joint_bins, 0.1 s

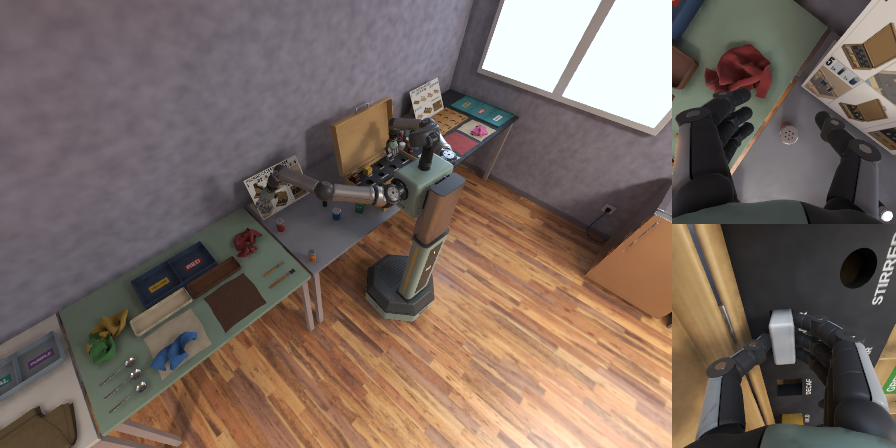R joints 99 35 -128 56 -65 23 -70, 648 -409 73, 0 0 -100, -100 -7 0, 23, tips 0 -22 145, 23 19 146, 0 19 146, -23 19 147. L joints 121 61 -130 52 -63 7 -153, 630 718 263, 38 27 -88, 57 -82 0, 74, tips 0 47 145, 23 -45 146, 0 -45 146, -23 -45 146. Torso joints 734. Base. Camera -698 1185 1618, 52 -40 -76, -62 -79 -1

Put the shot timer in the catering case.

128 128 128 128 128 128 128 57 128 126 128 128 130 128 128 130 128 128 130 128 128 128 128 128 128 128 128 151 128 128 128 128 128 128 128 128 128 128 128 128 128 128 128 128
